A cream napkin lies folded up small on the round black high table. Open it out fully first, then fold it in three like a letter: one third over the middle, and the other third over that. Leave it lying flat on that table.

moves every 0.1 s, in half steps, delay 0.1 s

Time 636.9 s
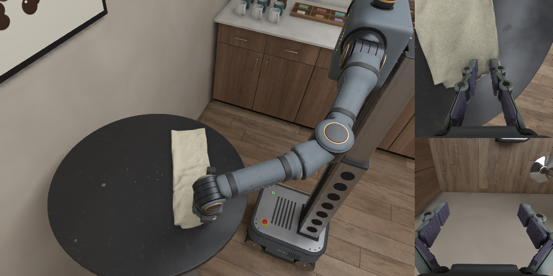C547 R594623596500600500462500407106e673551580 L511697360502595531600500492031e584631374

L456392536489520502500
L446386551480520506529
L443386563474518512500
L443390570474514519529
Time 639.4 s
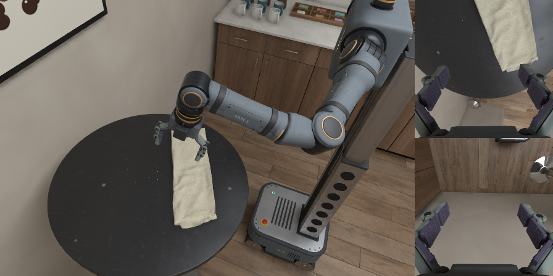C547 R594623596500600500462500407106e673551580 L489658385481598506594520471106e578627376

done
